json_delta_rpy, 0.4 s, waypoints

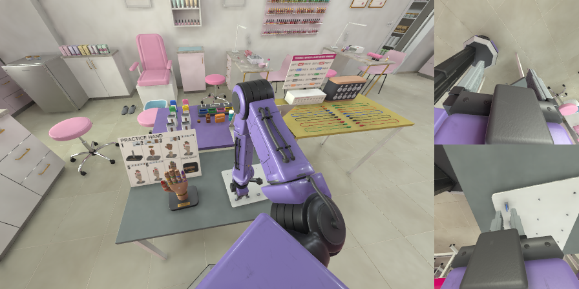R 302 -373 69, 0 0 -100, 88 -48 0, 19. L 298 439 369, 0 0 -100, 99 12 0, 94. Head -42 45. Camera 110 -54 801, 53 -47 -71, -67 -74 0

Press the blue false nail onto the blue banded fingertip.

{"right": {"position": {"x": -0.8, "y": -1.9, "z": -25.5}}, "left": {"position": {"x": 0.1, "y": 0.1, "z": -0.1}, "rotation": {"roll": 0.0, "pitch": 0.0, "yaw": -0.1}}}
